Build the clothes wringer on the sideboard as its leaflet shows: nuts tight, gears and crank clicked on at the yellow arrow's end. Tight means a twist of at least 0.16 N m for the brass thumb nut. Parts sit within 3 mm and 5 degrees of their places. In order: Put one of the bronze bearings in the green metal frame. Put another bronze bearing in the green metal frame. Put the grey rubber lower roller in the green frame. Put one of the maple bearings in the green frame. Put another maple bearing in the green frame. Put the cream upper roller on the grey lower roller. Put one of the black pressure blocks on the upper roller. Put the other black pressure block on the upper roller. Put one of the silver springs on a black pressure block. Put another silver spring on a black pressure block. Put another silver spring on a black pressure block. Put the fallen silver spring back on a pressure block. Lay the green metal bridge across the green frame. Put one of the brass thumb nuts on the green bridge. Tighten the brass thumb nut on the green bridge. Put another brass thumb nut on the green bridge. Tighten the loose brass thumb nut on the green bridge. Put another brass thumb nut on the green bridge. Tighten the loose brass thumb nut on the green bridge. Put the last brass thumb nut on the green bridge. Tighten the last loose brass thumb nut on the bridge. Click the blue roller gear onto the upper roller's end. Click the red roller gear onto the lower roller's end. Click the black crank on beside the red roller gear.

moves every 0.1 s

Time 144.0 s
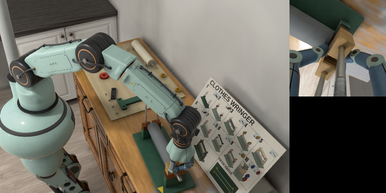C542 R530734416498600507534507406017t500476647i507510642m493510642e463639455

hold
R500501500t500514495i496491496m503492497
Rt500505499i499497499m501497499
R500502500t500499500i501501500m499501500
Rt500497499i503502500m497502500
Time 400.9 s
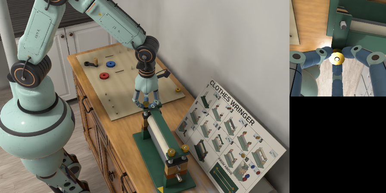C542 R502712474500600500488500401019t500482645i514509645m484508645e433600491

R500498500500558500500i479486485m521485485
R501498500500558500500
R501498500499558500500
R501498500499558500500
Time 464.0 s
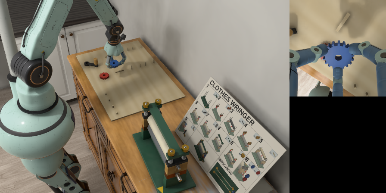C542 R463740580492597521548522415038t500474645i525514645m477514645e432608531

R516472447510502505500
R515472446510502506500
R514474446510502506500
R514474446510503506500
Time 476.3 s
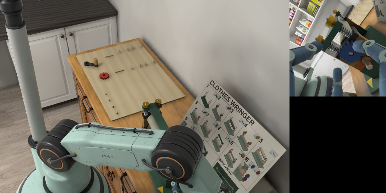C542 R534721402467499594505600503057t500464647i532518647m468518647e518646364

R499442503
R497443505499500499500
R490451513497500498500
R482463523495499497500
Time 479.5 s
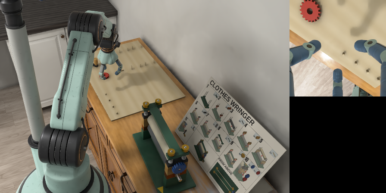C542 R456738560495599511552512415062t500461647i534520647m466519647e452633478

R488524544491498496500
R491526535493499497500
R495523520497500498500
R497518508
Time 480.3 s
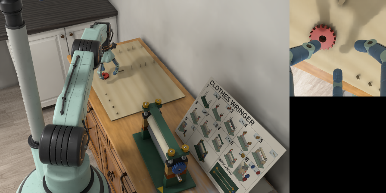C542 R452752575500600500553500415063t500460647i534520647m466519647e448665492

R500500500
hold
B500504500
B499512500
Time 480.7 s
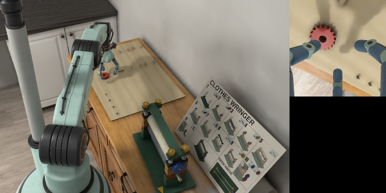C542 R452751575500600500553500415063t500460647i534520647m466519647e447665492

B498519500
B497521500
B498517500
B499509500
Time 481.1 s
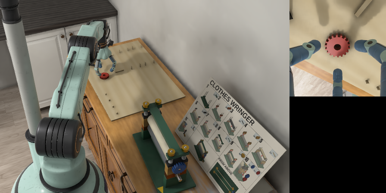C542 R447752583500600500553500415063t500460647i534520647m466519647e443665499

hold
hold
hold
hold
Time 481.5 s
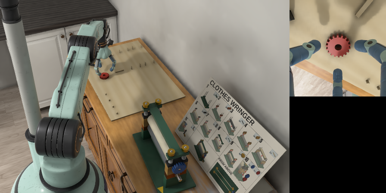C542 R448751583500600500553500415063t500460647i534520647m466519647e443665499

hold
hold
R501508499
R501517499
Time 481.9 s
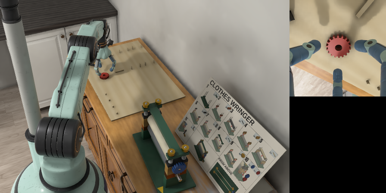C542 R448753583500600500553500415063t500460647i534520647m466519647e443666499

R500519499
R500516499
R500512499
R501509500t500507500i494497500m505497500
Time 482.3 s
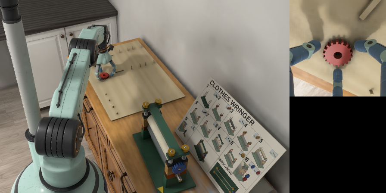C542 R448760582500600500553500415063t500460647i534520647m466519647e443669500

Rt500513500i489494500m510494500
Rt500512500i489494500m510494500
Rt500505499i493496498m506497499
R499502500t500513495i482489492m517490493
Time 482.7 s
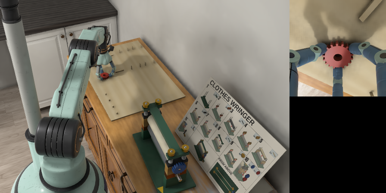C542 R448760583500600500553500415043t500472647i525515647m474515647e443670500

Rt500518492i478487489m523486489
Rt500521490i476486487m526484486
Rt500527486i469482480m532480479
Rt500528486i468482479m533480478
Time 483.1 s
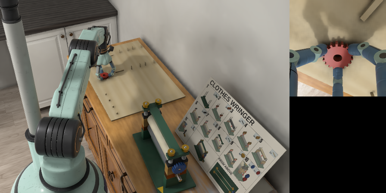C542 R448761582500600500553500415038t500474645i523514645m476514645e443670500

Ri468481479
Rm533479478
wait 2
R500492500500499500500
R501483497501499500500
R504477485502498501500
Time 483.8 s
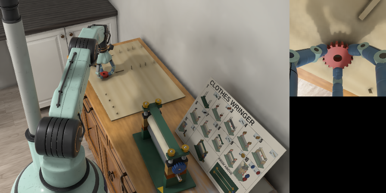C542 R448757582500600501554500416038t500473645i523514645m476514646e443666500

R508474471503497502500
R512472458505496502500
R515472448506494502500
R515474443506493502500
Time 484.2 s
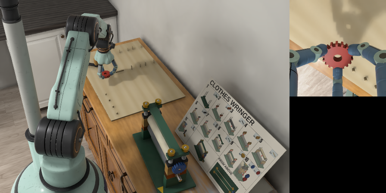C542 R453746566497600508560508420038t500473645i523514645m476514646e448636487

R514476443506494502500
R515476444506494502500
R516476444506494502500
R516475444506494501500
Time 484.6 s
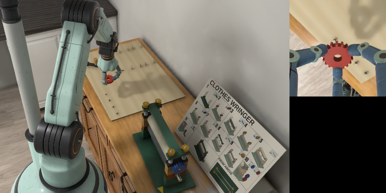C542 R459735541494598519566519427038t500473645i523514645m476514645e452614467

R516474444506494501500
R516474445506494501500
R516474444506493501500
R515475444506493501500
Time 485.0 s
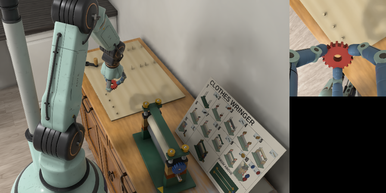C542 R466723517491595529572527436038t500473645i523514645m476514645e453600443

R515475443506494501500i469481480m533478477
R517477444506494501500
R520480446507494501500
R524483447507494500500
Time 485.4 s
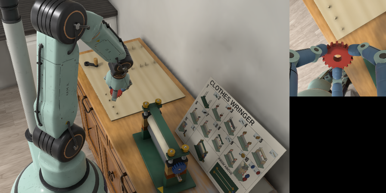C542 R473713493487591539577534447038t500473645i522514645m476513645e448592420

R528485449507493500500
R530487450507493500500
R532489450507494500500
R534490449507494500500
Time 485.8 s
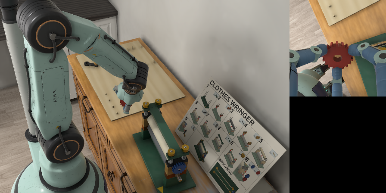C542 R485707470483586549582539459038t500473645i522514645m475513645e442591411

R536491449507494500500
R537491450508494499500
R539490449508494499500
R538491449508494499500
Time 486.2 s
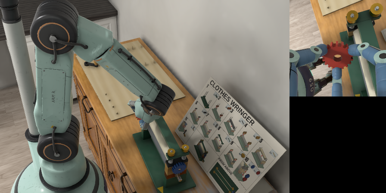C542 R501702448480579558586543471038t500473645i522514645m475513645e451592411

R537492450508494499500
R537492450508495499500
R537493450508495499500
R538493449508495499500i470480480m534480477
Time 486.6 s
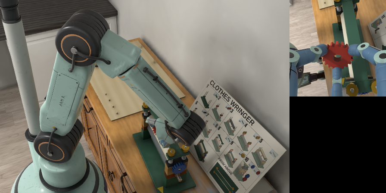C542 R516698427477572566588544483038t500473645i522514645m475512645e467596404

R537494451508495499500
R530500460507496499500
R522507472505497499500
R512511485
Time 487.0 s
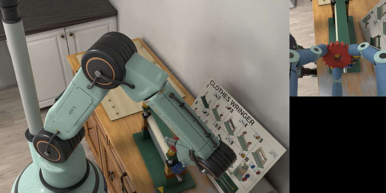C542 R528698410474565572590543493038t500473645i523514645m475513645e482604393

R505512494
R502508499
R501503500500500500500
hold
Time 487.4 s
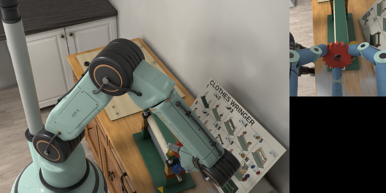C542 R530701408474565572590543494038t500473645i523514645m476513645e485606392

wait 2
Rt499528486i470479481 B500499500
B500495500
B500488501
B499483502
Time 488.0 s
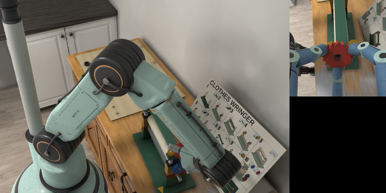C542 R531701407474565572590543494038t500473645i523513646m476513645e485606390

B499485502
B500492501
hold
hold
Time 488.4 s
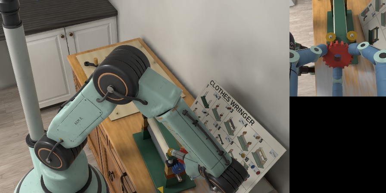C542 R533701403474565572590543494038t500473645i523513646m476513645e487606386

hold
hold
hold
hold
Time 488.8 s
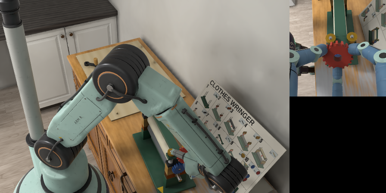C542 R532701403474565572590543494038t500473645i523513646m476513645e487606386

R501513500506500503500
R503529499514500506500
R504545497521501508500
R504556496526501510500
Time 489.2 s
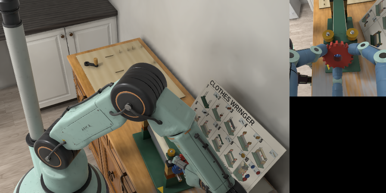C542 R533712403470548582586550503038t500473645i524513646m476513645e500618378

R504560496528501512500
R504560497528501511500
R503553499522500509500
R502543500514500506500
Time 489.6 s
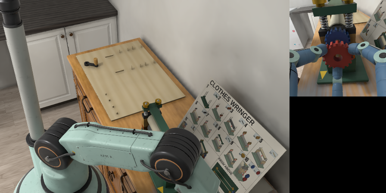C542 R535736402465507593577558524038t500473645i524513646m476513645e519656365

R500529501507501503500
R500517500
R500507500
R500502500
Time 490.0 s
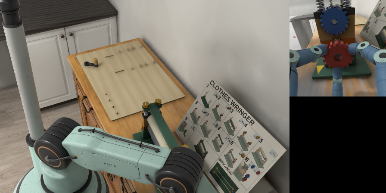C542 R535745402466500594576559527038t500473645i524513646m476513645e522668363

Rt499528486i469481481m533479477
hold
R499500501
R497500506501500500500
R495499511
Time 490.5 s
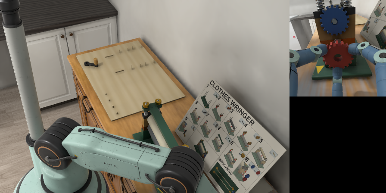C542 R534745403466500594576559527038t500473645i524513646m476513645e522667364

R496499512
R497499509500500499500
R498500505
hold
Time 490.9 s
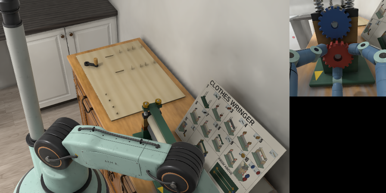C542 R533745407466500594577558528038t500473645i524513646m476513645e523666366

hold
R498500506500501500500
R496499512
R496499512500501501500
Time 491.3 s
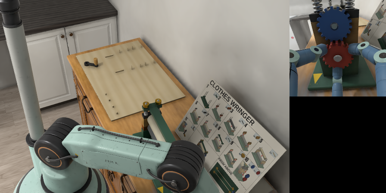C542 R532744409467500594577558527038t500473645i524513646m476513645e523665367

R497499509
R497499506
R497499506
hold
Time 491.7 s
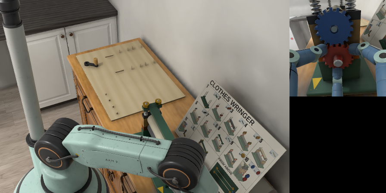C542 R531744411467500595577559526038t500474645i524513646m476513645e523664368

hold
R499500503
R500500500
R501499498
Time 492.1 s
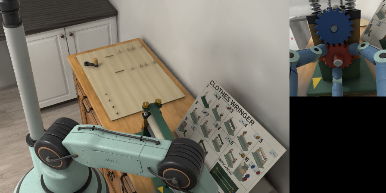C542 R532744411467500594577559527038t500474645i524513646m476513645e523664368

R501499497
hold
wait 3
R501499497
hold
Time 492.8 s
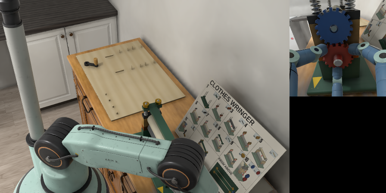C542 R532744411467500594577559527038t500474645i523514646m476513645e523664368

hold
R500500498t499521490i476485487m526482484
R499500499t500508497i491495497m510493496
R499499499t500499500i501500500m499500500
R500499498t500497500i502501500m498501500
R501499494t500495500i504502500m496502500
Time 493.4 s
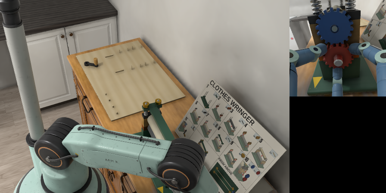C542 R532744410467500595577559526043t500472646i525515646m474515646e523664367

R503500490t500492500i507503500m495503500
R505501485t500494501m494504500
R506501483t500496501i504502500m497503501
R505500485
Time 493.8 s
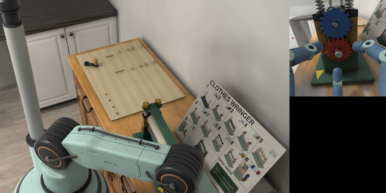C542 R533744404467500594577559527056t500464646i531518646m468518646e522666364

R504499490
R502499495
hold
hold
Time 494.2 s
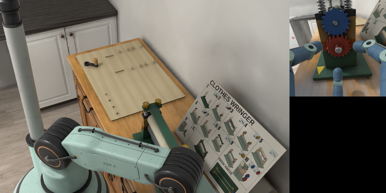C542 R534744401467500595577559527057t500464647i532518646m468519647e521667363

R500486501
R501469501
R501454500
R501444500
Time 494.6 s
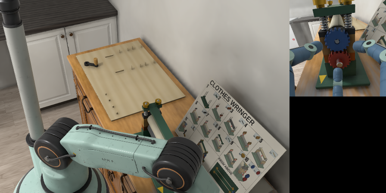C542 R535732402468500595577559526057t500464647i532518646m468519647e519656364

R501439500
R501439500
R499439502500500500500
R496441506499500499500
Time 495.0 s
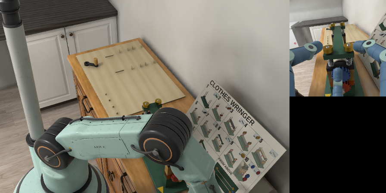C542 R535705402468501595577559526057t500464647i532518646m468519647e510635369

R489453519496500498500
R481470533493500498500t500501500i499500500m502499500
R474488544490500497500t500501500m501499500
R470501551487499496500t500500501
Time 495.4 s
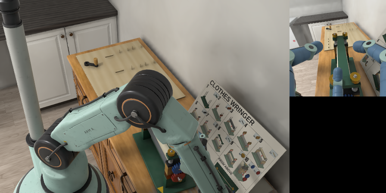C542 R527692415468512594579558519056t500465647i531518646m469518647e498616380

R470507554486499495500t500499500
R471508554486500495500t500500499
R470509554486500495500t500501500
R469510554486500495500
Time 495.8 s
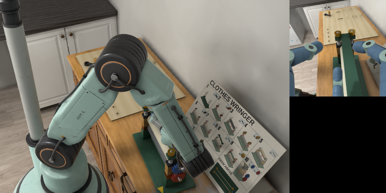C542 R514695439469533589583555508056t500464646i531518646m469518647e485604395

R469510554486500495500
R469509554486500496500t500501500m501499500
R469508554486500495500i499499501m501500500
R469508554486501495500
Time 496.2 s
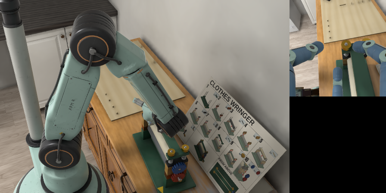C542 R501700463472553580587550497054t500466647i531518646m470517647e468596408

R470507553487501495500i499499500
R470508554487500495500m501499500
R470509555486500495500
R469509555486501495500
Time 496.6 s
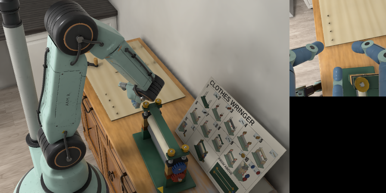C542 R488704486476571567590542487053t500466647i530517647m471517647e456593413

R469508556487501495500
R468508557487500495500t500501500i499500500
R469508558487500495500
R470508558488500495500
